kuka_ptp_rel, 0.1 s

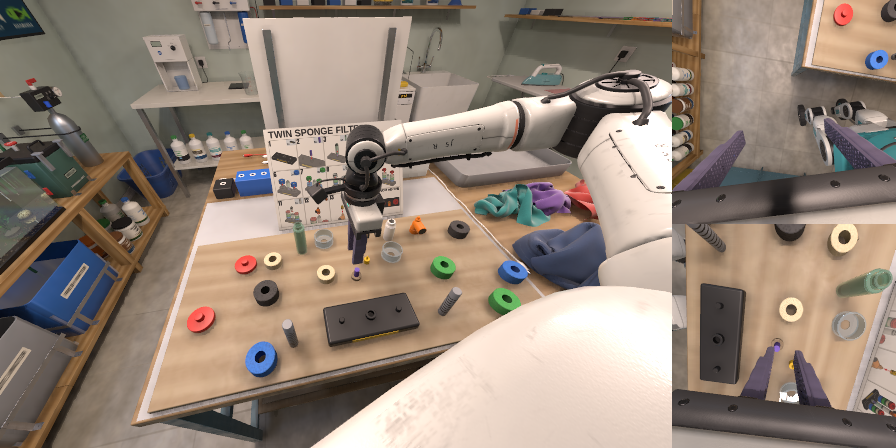R joints 105 54 -111 113 -86 78 -16, 422 -244 950, 1 0 -100, 96 -29 1, 32. L joints 28 101 9 137 -55 107 -129, 230 335 1129, 0 0 -100, 0 -100 0, 128. Torso joints 403. Base. Head -29 44. Camera 142 -39 1376, 63 -34 -70, -48 -88 0

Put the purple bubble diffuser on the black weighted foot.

R: PTP_REL {A1 -1.50, A2 0.39, A3 -0.73, A4 0.90, A5 -1.87, A6 -1.42, A7 0.85}
